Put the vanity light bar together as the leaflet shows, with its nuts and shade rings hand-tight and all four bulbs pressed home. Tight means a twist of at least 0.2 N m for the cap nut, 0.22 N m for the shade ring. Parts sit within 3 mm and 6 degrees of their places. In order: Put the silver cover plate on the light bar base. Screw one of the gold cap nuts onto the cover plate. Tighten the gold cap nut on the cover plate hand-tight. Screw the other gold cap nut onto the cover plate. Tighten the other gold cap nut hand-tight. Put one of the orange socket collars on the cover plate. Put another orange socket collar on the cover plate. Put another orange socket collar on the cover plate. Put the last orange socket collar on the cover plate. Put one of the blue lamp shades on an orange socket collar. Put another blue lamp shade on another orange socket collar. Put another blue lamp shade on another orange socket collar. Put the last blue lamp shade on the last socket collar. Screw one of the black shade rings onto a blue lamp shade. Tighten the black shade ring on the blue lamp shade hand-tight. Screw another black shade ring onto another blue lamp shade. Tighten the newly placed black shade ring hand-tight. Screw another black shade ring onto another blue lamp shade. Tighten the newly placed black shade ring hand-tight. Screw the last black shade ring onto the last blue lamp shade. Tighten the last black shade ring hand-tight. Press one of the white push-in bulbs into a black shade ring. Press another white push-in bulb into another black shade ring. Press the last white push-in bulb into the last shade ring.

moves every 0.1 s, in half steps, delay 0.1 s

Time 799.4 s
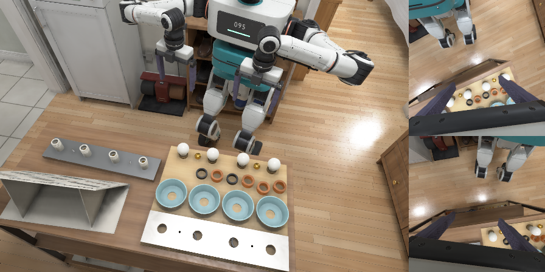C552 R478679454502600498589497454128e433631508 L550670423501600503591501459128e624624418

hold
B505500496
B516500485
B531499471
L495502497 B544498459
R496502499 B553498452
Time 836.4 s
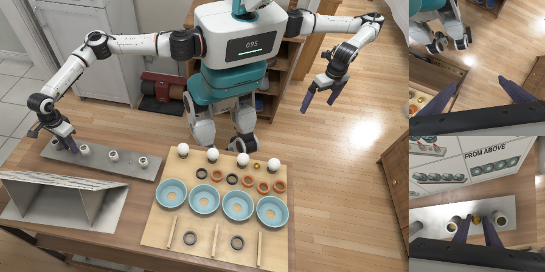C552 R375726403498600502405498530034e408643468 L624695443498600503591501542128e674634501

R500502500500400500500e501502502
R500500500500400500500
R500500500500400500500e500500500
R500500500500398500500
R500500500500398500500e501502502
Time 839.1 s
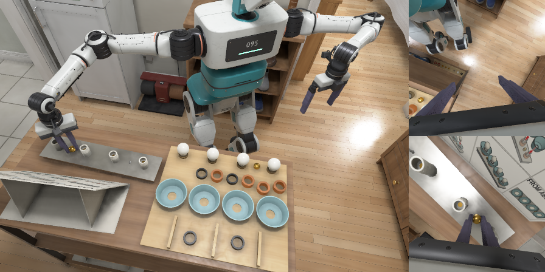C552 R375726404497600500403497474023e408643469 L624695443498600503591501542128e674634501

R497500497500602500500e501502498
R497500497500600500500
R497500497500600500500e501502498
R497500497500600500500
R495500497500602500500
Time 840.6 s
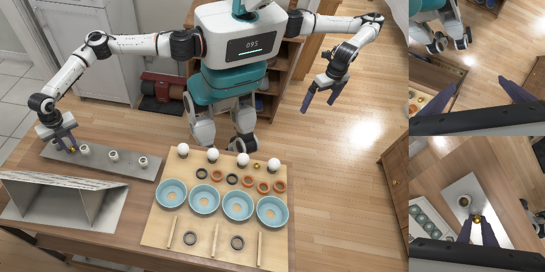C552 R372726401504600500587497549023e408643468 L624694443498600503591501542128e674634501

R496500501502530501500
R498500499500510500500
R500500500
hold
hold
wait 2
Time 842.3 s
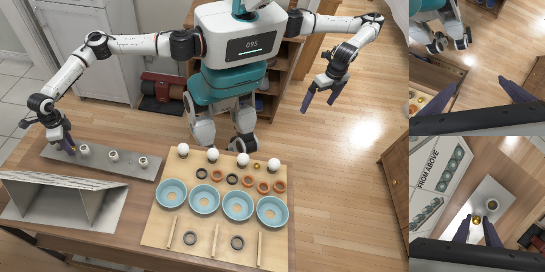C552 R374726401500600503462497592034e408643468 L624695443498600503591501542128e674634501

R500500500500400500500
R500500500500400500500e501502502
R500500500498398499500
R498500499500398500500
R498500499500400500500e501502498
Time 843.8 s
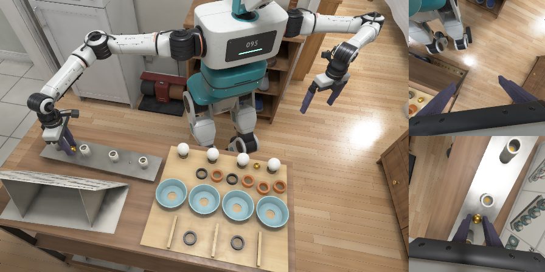C552 R372726404500600497523497403034e408643468 L624695443498600503591501542128e674633501

R500500500500470500500
R500498500500490500500
hold
hold
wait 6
R499498502500546500500
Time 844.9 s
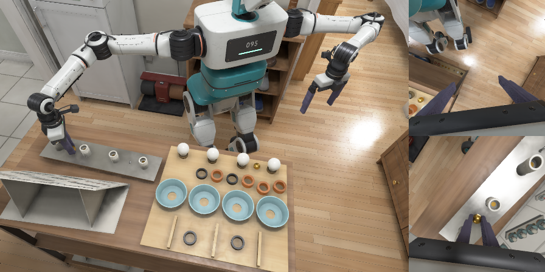C552 R372726404501600497536497407023e408643468 L624695443498600503591501542128e674633501

R499498502500594500500e499502498
R500498500502608501500
R500498500500608500500e500504500
R501498498500608500500
R501498498500608500500
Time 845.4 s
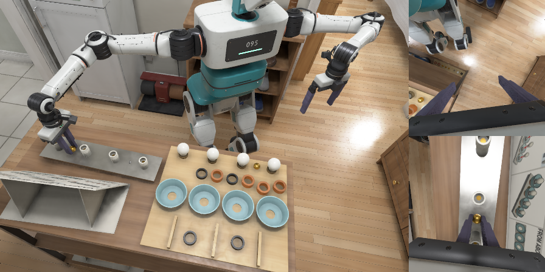C552 R374726405498600498452497412023e408643469 L624695443498600503591501542128e674633501

R501498498500608500500e500500500
R499498498500610500500
R499498496500610500500e501504498
R499498496500608500500
R497498497500608500500
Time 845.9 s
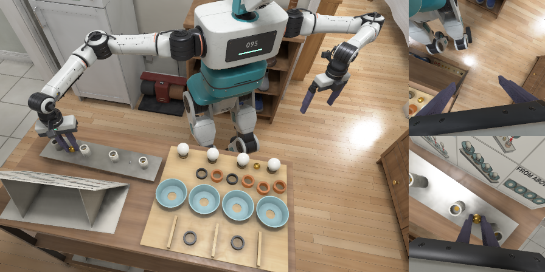C552 R376726404498600501400498498023e408644469 L624694443498600503591501542128e674633501

R497498497500608500500e501502498
R495498497499610502500
R495498497499610502500
R495498497499608502500e500500500
R494498498499608502500
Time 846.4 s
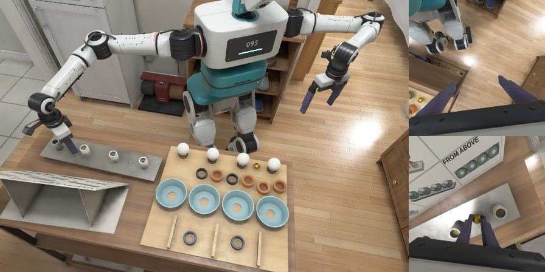C552 R376726401500600503448498585023e408643469 L624695443498600503591501542128e674633501

R492498498501610502500e502502501
R492498498501610502500e500502494
R492498500501610502500e501500498
R492498500501608502500e499498496
R494498500502608501500e501498498
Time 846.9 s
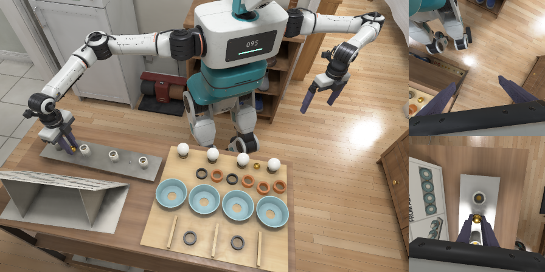C552 R374726400503600502548497588023e408644468 L624695443498600503591501542128e674633501

R493498502502610501500
R495498503502610501500
R495498503502602501514e499500496
R495498503502572501511
R497498503502538501500
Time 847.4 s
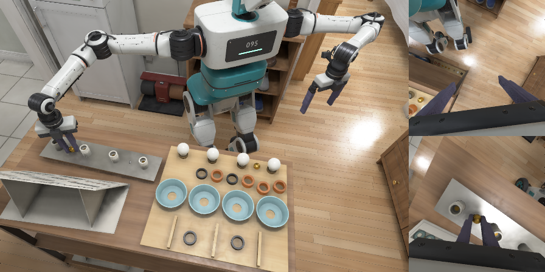C552 R372726401503600499600497509023e408643468 L624695442498600503591501542128e674633501

R497498503502514501500
R500500500
hold
R502500501500500500500
hold
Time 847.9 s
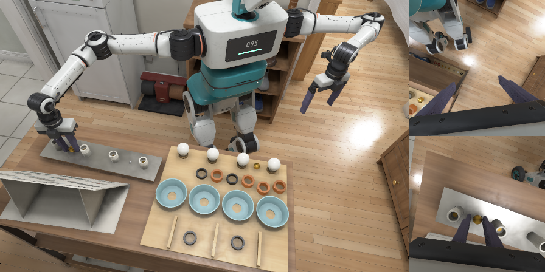C552 R371726402503600499600497498034e408643468 L624695443498600503591501542128e674633501

hold
hold
hold
R500502500
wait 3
R499500498500454500500
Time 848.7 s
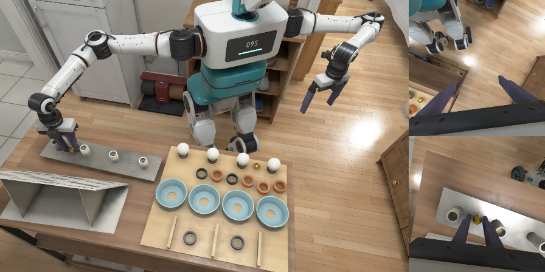C552 R371726402503600499600497498034e408643468 L624695443498600503591501542128e674633501

R499500498500408500500e501506498
R500500500500392500500
R499500502500392500500
R500500500500392500500e500500500
R500500500500390500500
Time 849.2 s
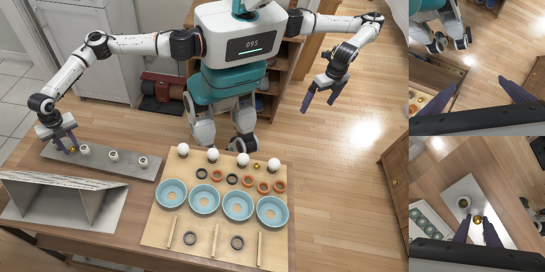C552 R372726401503600502566497575034e408643468 L624695443498600503591501542128e674633501

R500500500500390500500e500504500
R500500500500392500500
R500500500500392500500
R500500500500392500500e500502500
R501500498498392499500
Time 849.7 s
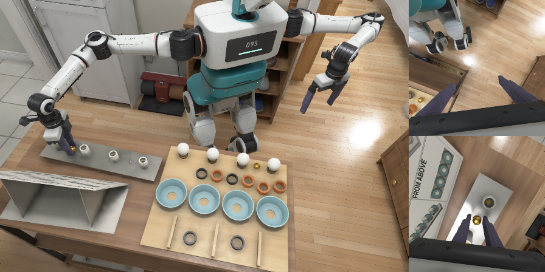C552 R374726401500600503468497595034e408643468 L624695443498600503591501542128e674634501

R500500500498390499500e499504502
R500500500500390500500
R500500500500392500500e499502496
R500500500500392500500
R500500500500392500500e500504500
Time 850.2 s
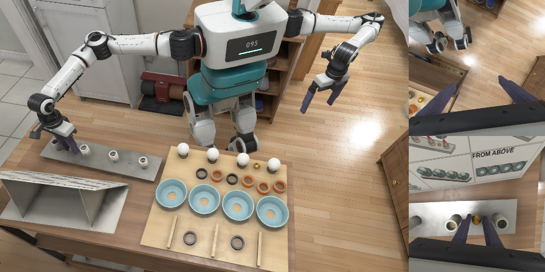C552 R375726402498600502405497530034e408643468 L624694443498600503591501542128e674633501

R500500500500392500500
R500500500500392500500
R500500500500390500500e500502500
R500500500500390500500
R499500502501392498500
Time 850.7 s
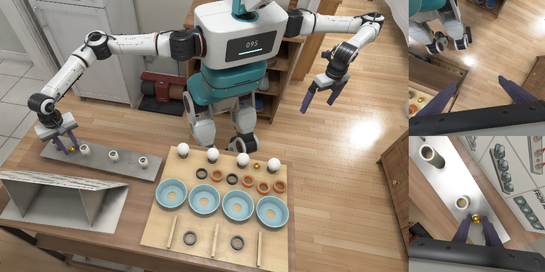C552 R374726404497600499427497432034e408644468 L624695443498600503591501542128e674634501

R499500502501392498500e501500498
R500500500500392500500
R500500500500392500500e500502500
R502500501500392500500
R500500500500398500466
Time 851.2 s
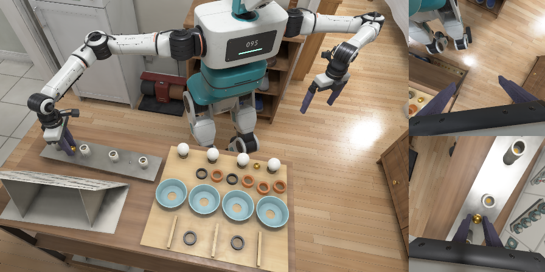C552 R372726404501600497532497405034e408643468 L624695443498600503591501542128e674634501

R500500500500430500500e501502502
R500500500500468500500
R500500500500490500500
hold
hold
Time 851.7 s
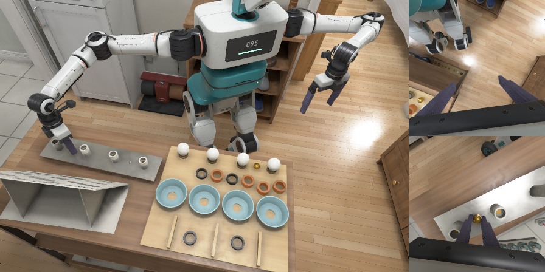C552 R372726404502600498569497428024e408644468 L624695443498600503591501542128e674633501

hold
hold
R498502499500546500500
R498502499500592500500e501500502
R498502499500608500500
R498502499500610500500e500502500
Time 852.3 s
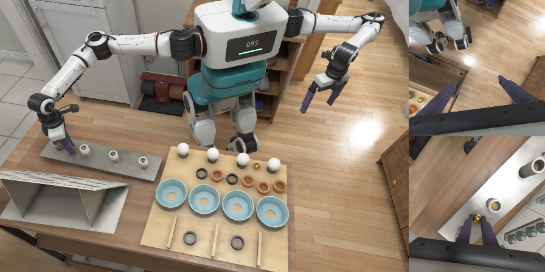C552 R372726405500600497520497402023e408643468 L624695443498600503591501542128e674633501

R498502499500608500500
R498502499500608500500e500500500
R499502498500608500500
R499502498500608500500e499502496
R499502498500610500500
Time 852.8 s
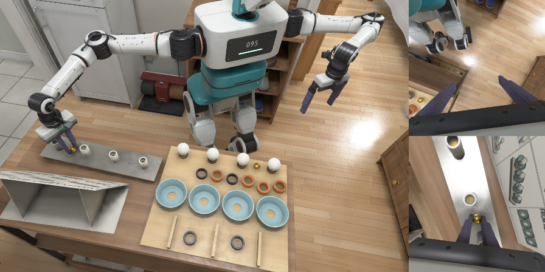C552 R374726405498600498433497426023e408643468 L624695443498600503591501542128e674633501

R499502498500610500500e500504500
R499502498500608500500
R497500497500608500500
R497500497500608500500e499500496
R497500497500610500500
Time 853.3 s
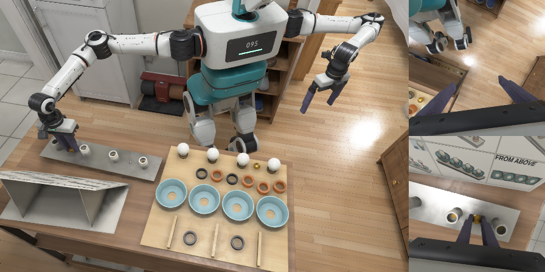C552 R376726403498600502405498530023e408643468 L624695443498600503591501542128e674634501

R497500497500610500500e501504498
R497500497500608500500
R497500497500608500500
R496500499499610502500e499504498
R494502498501610502500
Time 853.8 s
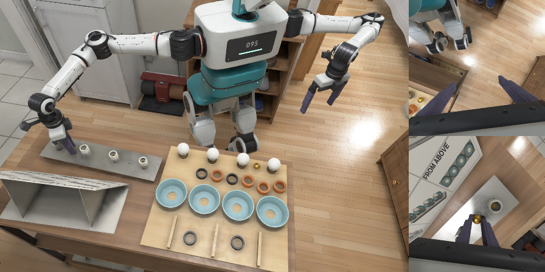C552 R375726401501600503479498598023e408644469 L624695443498600503591501542128e674633501

R494502498502608501500
R494500498502608501500e502500501
R494500498501610502500
R494500500501610502500e499500496
R494502500502608501500
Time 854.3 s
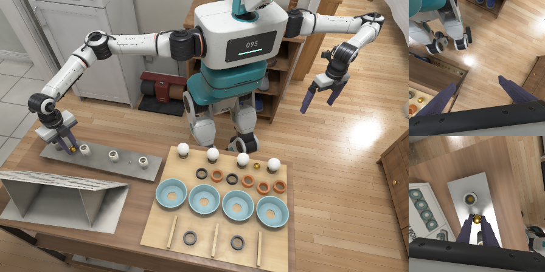C552 R373727401503600501574497567023e408643468 L624694443498600503591501542128e674633501

R494502500502608501500e502500501
R496502501502602501514
R496502501502570501511
R496502501502532501500
R496502501502512501500
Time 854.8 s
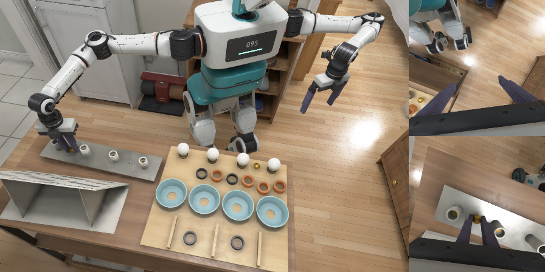C552 R371727402503600499600497499037e408643468 L624695443498600503591501542128e674633501

hold
hold
hold
hold
R500500500500452500500e500506500
R500500500500406500500
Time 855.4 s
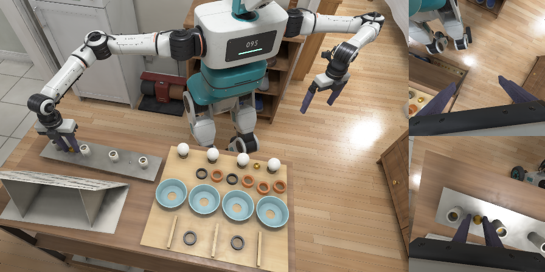C552 R371727402503600500599497512034e408643468 L624695443498600503591501542128e674633501

R500500500500392500500e500502500
R501498498498392499500
R500500500498392499500e499502502
R499500502500392500500
R502500501500390500500e500502500
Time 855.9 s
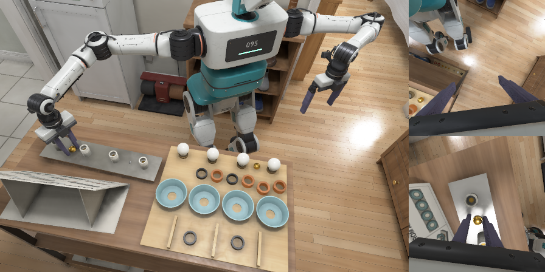C552 R373727400502600502540497592034e408643468 L624695443498600503591501542128e674634501

R501500498500390500500
R500500500500392500500e500500500
R499500502498392499500
R499498502498392499500e500502506
R500498500500392500500
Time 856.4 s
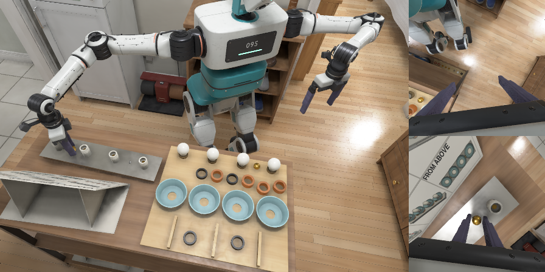C552 R375727401499600503440498580034e408643468 L624695443498600503591501542128e674634501

R500500500500392500500e501502502
R498500499500392500500
R500500500500390500500e501502502
R500500500500390500500
R500500500500392500500
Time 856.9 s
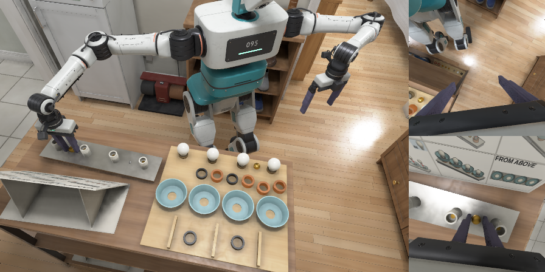C552 R375726403497600501400497498034e408643468 L624694442498600503591501542128e674633501

R500500500500392500500e499504498
R501500498500392500500
R500500500501392498500
R500500500501392498500e501502498
R501500498498392499500
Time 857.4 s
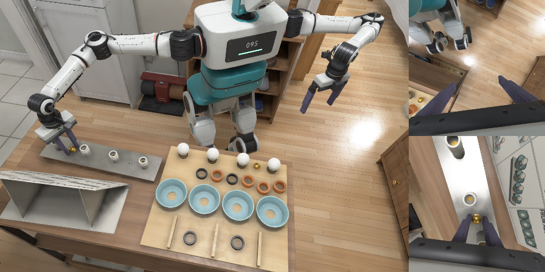C552 R373726405499600498460498408034e408643468 L624695443498600503591501542128e674634501

R500500500500390500500
R499500502500390500500e501502502
R501500498500392500500
R500502500500398500466e500504500
R500502500500432500500
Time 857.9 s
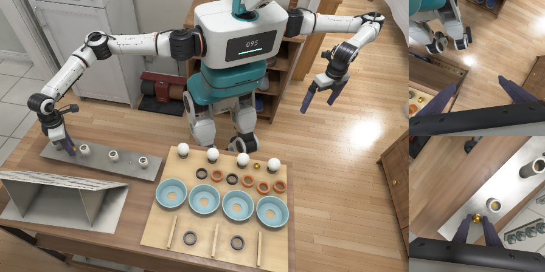C552 R372727404501600497558497419034e408644468 L624695443498600503591501542128e674634501

R500500500500468500500
hold
hold
hold
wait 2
R499500502500546500500
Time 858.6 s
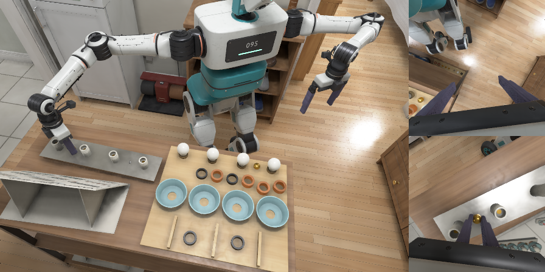C552 R371727403502600497569497428023e408644468 L624695443498600503591501542128e674634501

R499500502502592501500e501502498
R499500502502606501500
R502500501500608500500
R502500501500610500500e499500498
R500500500500610500500
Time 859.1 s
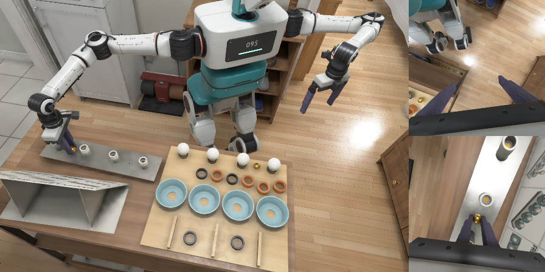C552 R373727405499600497489497401023e408643468 L624695443498600503591501542128e674633501

R501500498500608500500e500502500
R501500498500608500500
R501500496500608500500e499502496
R499500496500608500500
R499500496500610500500e501500498
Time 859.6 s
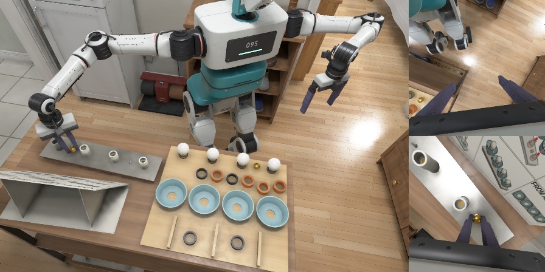C552 R375727405497600500409497459023e408644469 L624694443498600502591501542128e674634501

R497500495500610500500
R497500495500608500500e500502494
R497500495500608500500
R495500495499610502500e501504498
R495500495499610502500
